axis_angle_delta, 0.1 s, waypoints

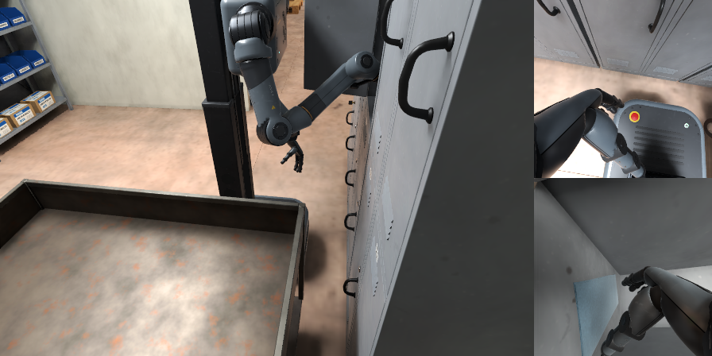R 580 -85 997, 65 -30 -70, 61 75 25, 96, tips 17 -13 122, 29 106 123, 6 107 125, -18 107 121. L 129 178 487, -32 -65 -69, -65 -38 66, 96, tips 17 13 122, 29 -106 123, 6 -107 125, -18 -107 121. Camera 328 -1198 1501, -18 77 -62, 98 19 -6

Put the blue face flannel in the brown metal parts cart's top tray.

right position: 1.4 0.3 -0.4; rotation: 0.56 0.67 -0.48 17.6; thumb: 0.0 0.0 0.0; middle: 0.0 0.0 0.0; ring: 0.0 0.0 0.0
left position: 0.0 0.0 0.0
